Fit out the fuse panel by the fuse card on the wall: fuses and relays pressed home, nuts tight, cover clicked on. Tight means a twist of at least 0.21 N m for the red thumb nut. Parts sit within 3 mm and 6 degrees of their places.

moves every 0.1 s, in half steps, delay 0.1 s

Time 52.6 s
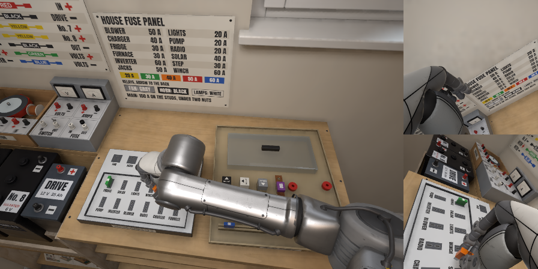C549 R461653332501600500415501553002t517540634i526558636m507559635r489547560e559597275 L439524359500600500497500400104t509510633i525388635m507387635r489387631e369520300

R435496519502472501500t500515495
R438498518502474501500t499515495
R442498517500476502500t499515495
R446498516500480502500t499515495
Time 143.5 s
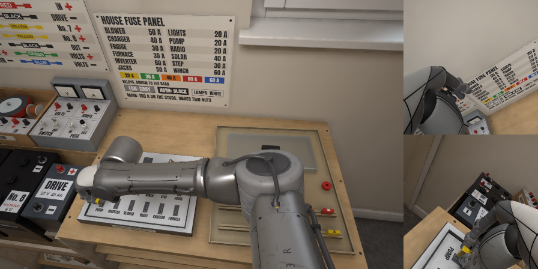C549 R419664328493600500401493508002t517542634i525561635m507560635r489546560e525588293 L439524359500600500497500400104t509510633i525388635m507387635r489387631e369520300

Rt499514495
Rt499514495
Rt498514495
Rt498514495
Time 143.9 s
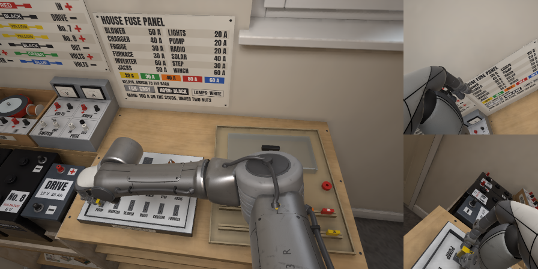C549 R419664328493600500401493508002t517542634i525561635m507560635r489546560e525589293 L439524359500600500497500400104t509510633i525388635m507387635r489387631e369520300

Rt498514495
R501502498t500522491i498489495m499489494r500500501
R501504498t501528487i498486494m499486492
R500506498t501528487
R500508498t501528487m499486493
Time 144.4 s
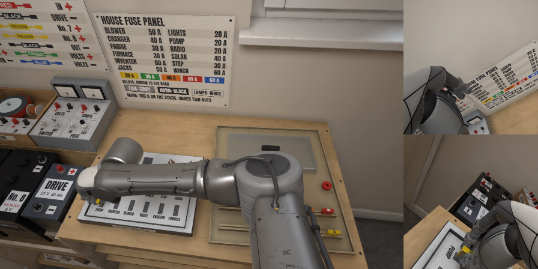C549 R419665328493600500401493508001t517542634i525560635m506559634r489546561e525589293 L439524359500600500497500400104t509510633i525388635m507387635r489387631e369520300

R501508496t501528487r500500499
R501510496t501528487
R501512498t501528487
R501514498t500528487
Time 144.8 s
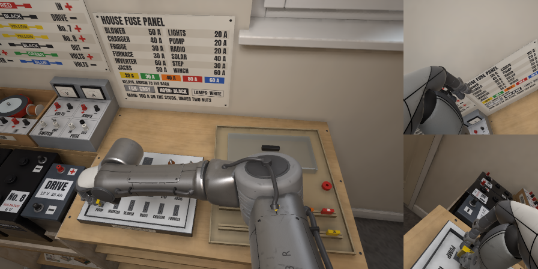C549 R419665328492600500401492508001t517542634i526560635m505559634r489546560e524589293 L439524359500600500497500400104t509510633i525388635m507387635r489387631e369520300

R501514496t500528487
R501514498t500528487
R501514498t500528487
R501514496t500528487
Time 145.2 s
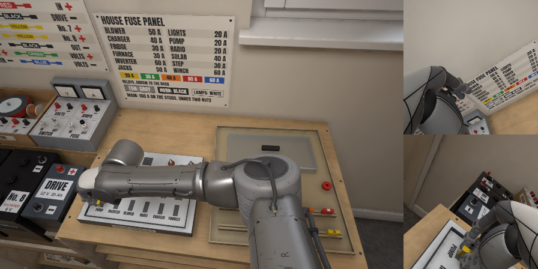C549 R419666328492600500401492507001t517542634i526560635m505559634r489546560e524590293 L439524359500600500497500400104t509510633i525388635m507387635r489387631e369520300

R501516496t500528487
Rt500528487
Rt503530486
Rt503530486
Rt503529486
R501512498t503526489i497488495m501488494
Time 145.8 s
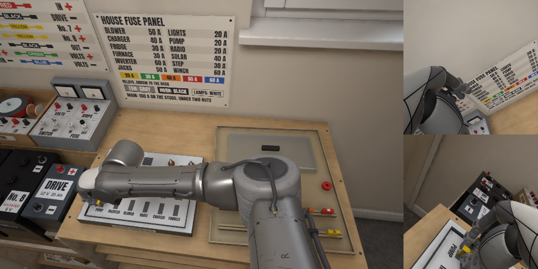C549 R419667328492600500401492508001t517542634i526560635m505559634r489546560e524590293 L439524359500600500497500400104t509510633i525388635m507387635r489387631e369520300

R501508498t502523491i497490496m501489495
R501502498t502521492m500490496
R501498496t502520492i497491497m498491496
R501494496t502519493i498492497
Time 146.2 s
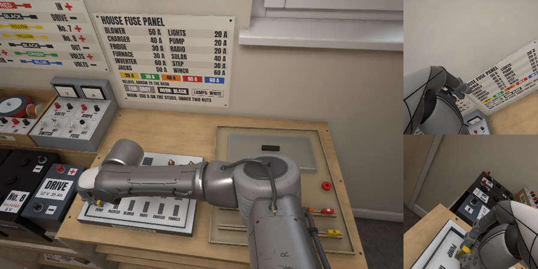C549 R419666328493600500401493507002t517542634i526560635m507559635r489546560e524590293 L439524359500600500497500400104t509510633i525388635m507387635r489387631e369520300

R501492496t502519493
Rt502518494m500491496
R501492498t502518493i499492497
Rt502518493
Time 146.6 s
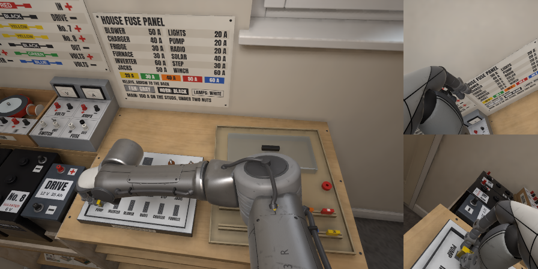C549 R419666328493600500401493508002t517542634i525560635m506560635r489546560e524590293 L439524359500600500497500400104t509510633i525388635m507387635r489387631e369520300

Rt502517493
Rt502517493
R501494496t501509497i499496499m500495498
Rt500501500i499500500m500500501
Rt500499500i500501500m500501500
hold
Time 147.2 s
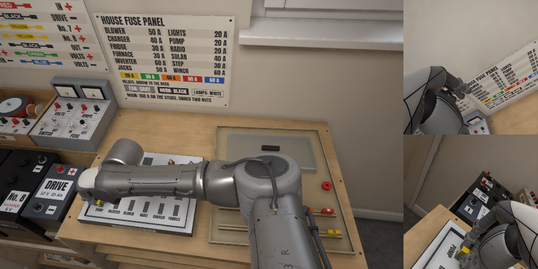C549 R419666328493600500401493508005t517540635i525562636m507561636r489546560e524590293 L439524359500600500497500400104t509510633i525388635m507387635r489387631e369520300

R501492496t500500499i500501500m500501499
R501486498t500499500i500501500m500501500e500486506
R501478498t499496499i500505499m500505499r500499501
R501472498t499493499i500507499m500508499r500498505
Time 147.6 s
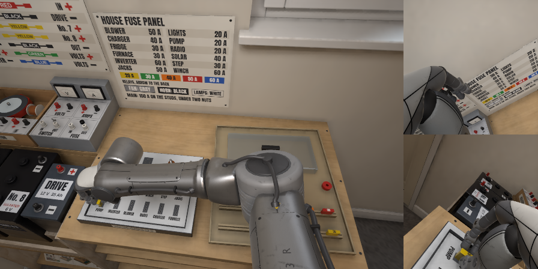C549 R419664328493600500401493507008t517538634i526563636m507562636r489546560e525589293 L439524359500600500497500400104t509510633i525388635m507387635r489387631e369520300

R501470496t499494500i500505500m500506500r500499507
R501468496r500500507
R501474498r500499506
R501486498
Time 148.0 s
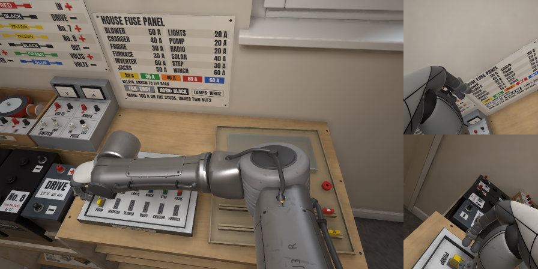C549 R419658328493600500401493508021t515532634i526569635m507569636r489545567e526585294 L439524359500600500497500400104t509510633i525388635m507387635r489387631e369520300

Rt500501500r500499503
hold
hold
R507494496501504498500t500499500i500501500m500501500
R517490496501510496500t500498500
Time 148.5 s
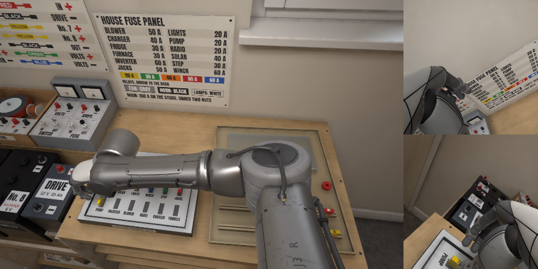C549 R419657328493600500401493508020t516533634i526569635m507569636r489544571e527584295 L439524359500600500497500400104t509510633i525388635m507387635r489387631e369520300

R533486492500518492500t499496500i500503500m500503500
R547482490501526487500t500498500i500501500m500501500
R559486487500530492500t500498500i500502500m500502500
R569494487499530496500
